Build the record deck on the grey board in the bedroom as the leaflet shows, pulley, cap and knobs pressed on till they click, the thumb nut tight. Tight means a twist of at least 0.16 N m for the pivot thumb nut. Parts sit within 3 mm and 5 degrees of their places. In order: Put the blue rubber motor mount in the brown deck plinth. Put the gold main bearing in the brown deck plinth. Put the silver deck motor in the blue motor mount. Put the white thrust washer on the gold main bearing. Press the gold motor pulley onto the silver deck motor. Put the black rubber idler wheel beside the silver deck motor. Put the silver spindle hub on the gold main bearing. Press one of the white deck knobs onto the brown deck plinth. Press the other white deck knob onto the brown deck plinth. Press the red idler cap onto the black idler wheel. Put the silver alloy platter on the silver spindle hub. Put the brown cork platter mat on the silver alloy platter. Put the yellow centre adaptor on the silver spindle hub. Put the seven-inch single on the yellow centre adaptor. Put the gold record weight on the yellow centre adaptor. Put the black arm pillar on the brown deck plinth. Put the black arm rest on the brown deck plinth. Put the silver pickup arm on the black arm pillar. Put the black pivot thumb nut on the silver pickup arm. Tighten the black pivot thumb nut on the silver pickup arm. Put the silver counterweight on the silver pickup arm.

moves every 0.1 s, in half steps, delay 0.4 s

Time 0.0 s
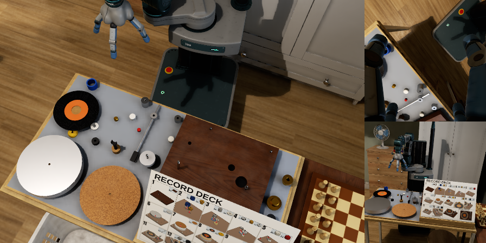C563 R448762473500600500598500479161t500407658i593500658m500593658r407500658e490688531

hold
R496514497494506499500
R491536495482514497500
R485552494474520496500
R483554491470522495500
R481554491468524495500
R479556491469524493500e485492504
R479560493468524495500e469488507
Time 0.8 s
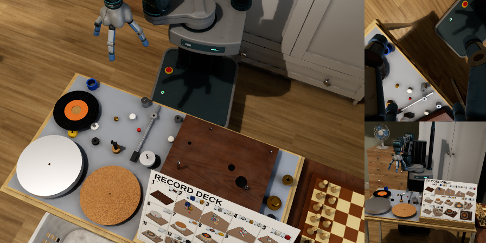C563 R447765472501600495597498474161t500407658i593500658m500593658r407500658e491688531

R481564493470524495500e456488507
R483562493470524495500e444490510
R483562493470524495500e436496510
R484560496468524497500e432504506
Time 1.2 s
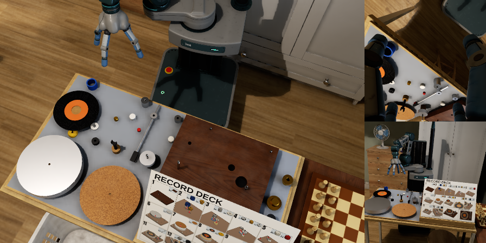C563 R443778469502596471590486458161t500407658i593500658m500593658r407500658e490687532

R489558494468524497500e432514497
R489558490470524495500e427526489
R488558488470522495500e420540481
R485558490470522495500e418554483
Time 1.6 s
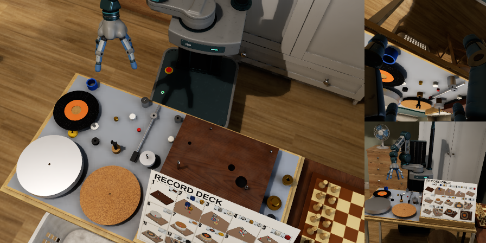C563 R439792467499588452581473448161t500407658i593500658m500593658r407500658e479685533

R483558491468524495500e418574491
R485554494472524496500e430582495
R487548494476520496500e446578498
R491532495484512500500
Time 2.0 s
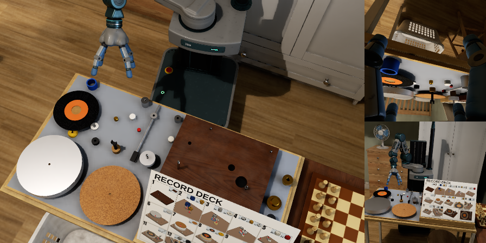C563 R436804464492576435571458443161t500407658i593500658m500593658r407500658e463690530

hold
R500504500498502500500
hold
hold
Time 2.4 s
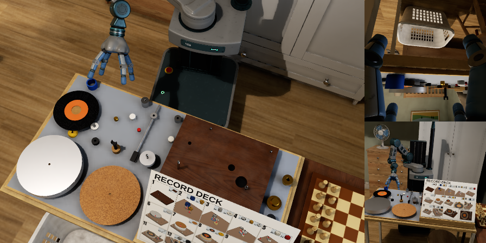C563 R433813462485564425561446442161t500407658i593500658m500593658r407500658e448705528

R483500505500496500500
R457500518500490500500
R428498533500486500500e464512549
R408494546500482500500
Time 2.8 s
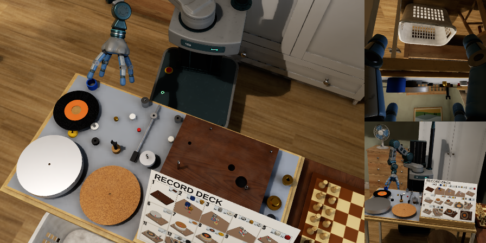C563 R432815462483562423559444442161t500407658i593500658m500593658r407500658e446709528

R398494547500478500500
R394496546500478500500
R394498542500478500500
R399498539500478500500
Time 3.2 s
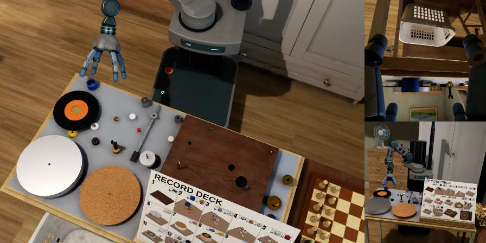C563 R422815467489562422564444447161t500407658i593500658m500593658r407500658e442710534

R410500518500480500500
R424500484500484500500
R450502460500490500500
R480502456500496502500
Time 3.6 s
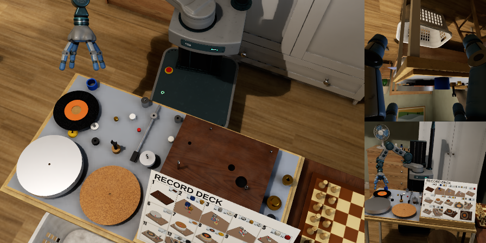C563 R400814477502562421572444458161t500407658i593500658m500593658r407500658e433717545

R498500471
hold
hold
R500500500
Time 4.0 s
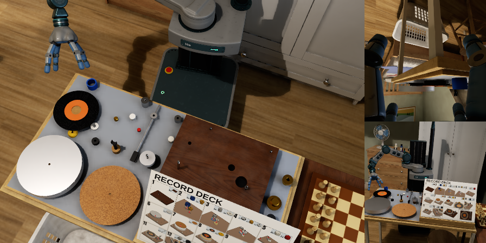C563 R387814473511562422575444466161t500407658i593500658m500593658r407500658e423728543

hold
R504484499
R510460500502500500500
R529446498514500502500
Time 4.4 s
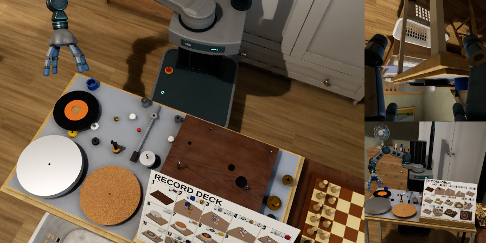C563 R387814471510562422576444466161t500407658i593500658m500593658r407500658e423728540

R553446496532500503500
R573454497544500505500e596396468
R583460499546498505500e601406465
R585464499548498505500e601418463
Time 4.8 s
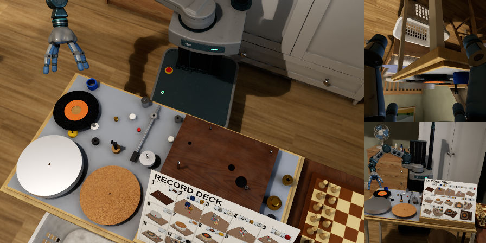C563 R388810471510562422576445465161t500407658i593500658m500593658r407500658e424724540

R586466495548498505500
R585466497548500505500
R585468501548500505500
R583468499550500506500
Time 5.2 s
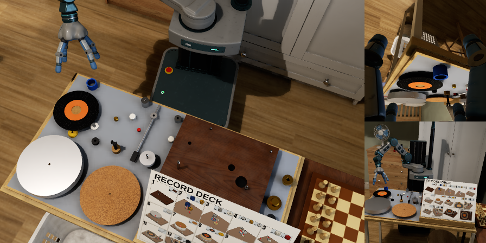C563 R403800471507583444577460451161t500407658i593500658m500593658r407500658e442704534

R582468496550498506500
R572482495540498504500
R559506497526500502500
R538516500514500500500
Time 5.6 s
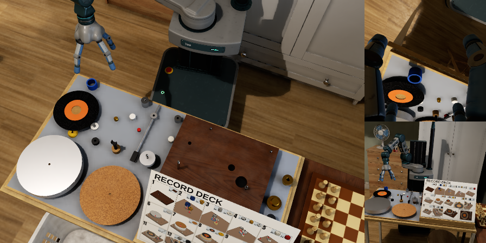C563 R419794471503596471579479442161t500407658i593500658m500593658r407500658e462691528

R518510501
hold
hold
hold
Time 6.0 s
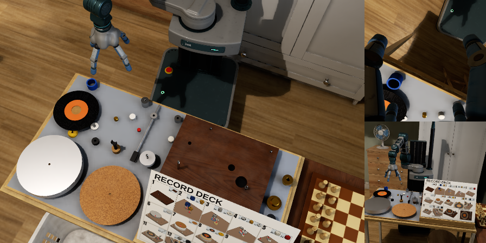C563 R435792472500600499579499439161t500407658i593500658m500593658r407500658e470688523

B505500497
B516500488
B531499475
B544499465
B552498460
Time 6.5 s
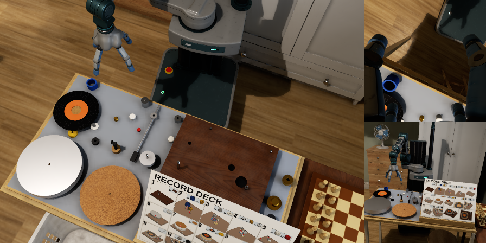C563 R436792472500600500579500439161t500407658i593500658m500593658r407500658e470688522

R498500500 B555498457
B554498458
B547498465
B535499474
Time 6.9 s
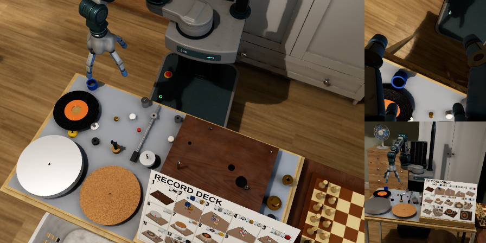C563 R429792466500600500575500434161t500407658i593500658m500593658r407500658e467688513

R502500502 B520500486
hold
hold
hold
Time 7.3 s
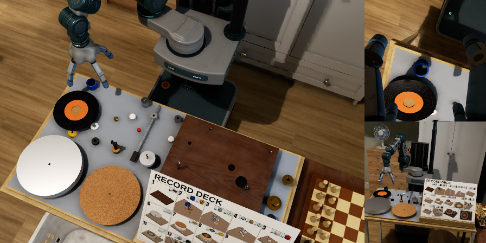C563 R415792456500600500566500425161t500407658i593500658m500593658r407500658e458688498

R500500498
hold
hold
hold
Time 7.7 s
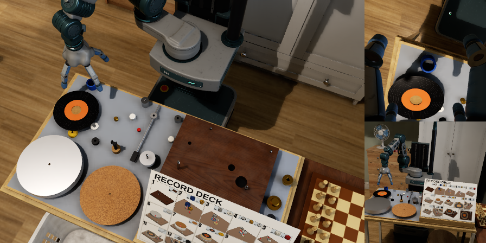C563 R412792454500600500564500423161t500407658i593500658m500593658r407500658e456688495

R502518498500512500500t500505500i495500500m500495500r505500500
R505534497500524500500t500512500i488500500m500488500r512500500
R507538495500526500500t500512500
R505530495500522500500t500511500i489500500m500489500r511500500
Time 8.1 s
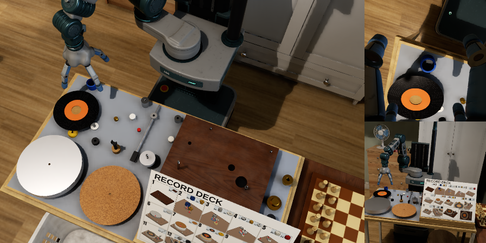C563 R412792454500600500564500423161t500407658i593500658m500593658r407500658e456688495

R505522497500514500500t500511500i489500500m500489500r511500500
R502512498500508502500t500511500i489500500m500489500r511500500
Rt500511500i489500500m500489500r511500500
R502500500500502500500t500511500i489500500m500489500r511500500
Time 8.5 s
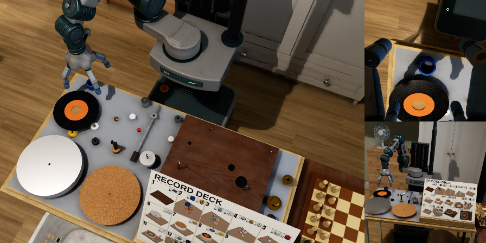C563 R413798453500600500554500416148t500417658i584500658m500584658r416500658e454689493

Rt500511500i489500500m500489500r511500500
Rt500511500i489500500m500489500r511500500
Rt500511500i489500500m500489500r511500500
Rt500512500i489500500m500489500r511500500
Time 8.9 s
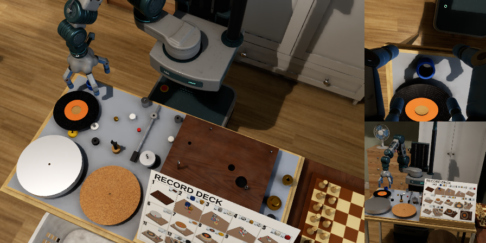C563 R413801453500600500547500412126t500428658i574500658m500573658r427500658e453689491

Rt500512500i489500500m500489500r511500500
Rt500512500i488500500m500488500r512500500
Rt500513500i488500500m500488500r512500500
R500502500t500506499i487500499m500487499r513500499
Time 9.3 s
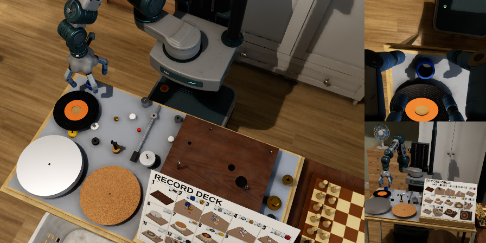C563 R414801453500600500547500412101t500441658i561500658m500561658r439500658e453689491

R498518498t500506499i489500499m500493499r507500499
R499536496t500503500i494500500m500494500r506500500
R499544496t500501500i499500500m500499500r501500500
R500540498t500504499i495500498m500493498r507500498
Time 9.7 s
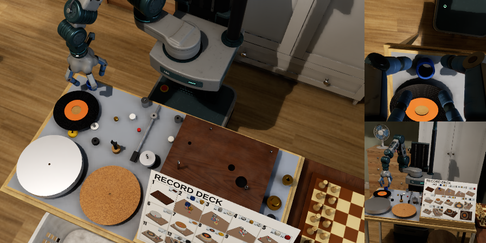C563 R414801453500600500547500412070t500458658i547500658m500547658r453500658e453689491

R502526500t500502499i497500499m500497499r503500499
Rt500505499i491500498m500492498r508500498
Rt500499501i500500501m500500501r500500501
Rt500501500i498500500m500497500r503500500
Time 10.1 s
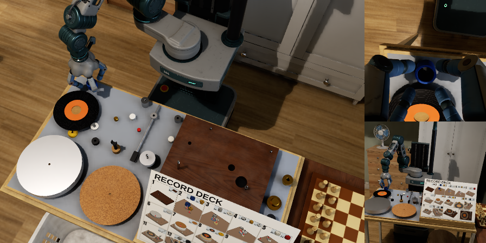C563 R413807452500600500547500412056t500463657i538500658m500539658r461500658e450691488

Rt500501501i500500501m500500501r500500501
Rt500508501i493500501m500493501r507500501
Rt500503499i496500499m500496499r504500499
Rt500507497i489500496m500489496r511500496
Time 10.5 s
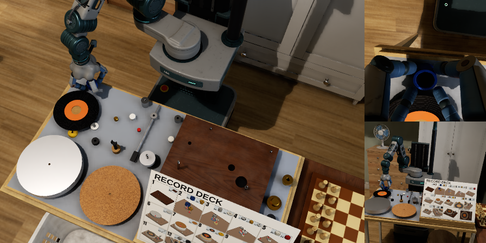C563 R413811452500600500547500412048t500467656i532500656m500534656r466500656e448692486

Rt500508496i486500494m500487494r513500494
Rt500509497i485500495m500487495r513500495
Ri487500496
hold
